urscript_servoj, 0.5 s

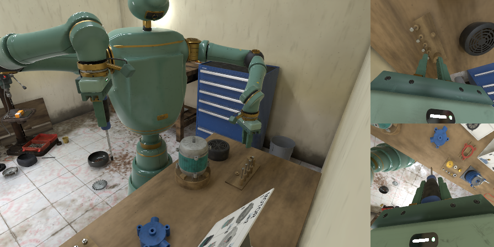R joints 118 63 -96 105 150 -127 28, 425 -332 413, 0 0 -100, 87 -49 0, 29. L joints 90 40 -105 94 108 -88 -29, 488 215 170, 3 4 -100, -93 36 -2, 24. Torso joints 410. Base. Camera 971 -456 676, -72 52 -47, 58 82 1
servoj([2.0621, 1.0953, -1.6804, 1.8392, 2.6119, -2.2092, 0.4885]) # right
rq_move(188) # right
servoj([1.5704, 0.6914, -1.8267, 1.6480, 1.8895, -1.5335, -0.5004]) # left
rq_move(200) # left
set_torso([0.410])
set_base([0.000, 0.000, 0.0000])

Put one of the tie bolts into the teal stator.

servoj([2.0628, 1.0943, -1.6810, 1.8386, 2.6132, -2.2101, 0.4893]) # right
rq_move(211) # right
servoj([1.5281, 0.7096, -1.7997, 1.4976, 1.9433, -1.5008, -0.5625]) # left
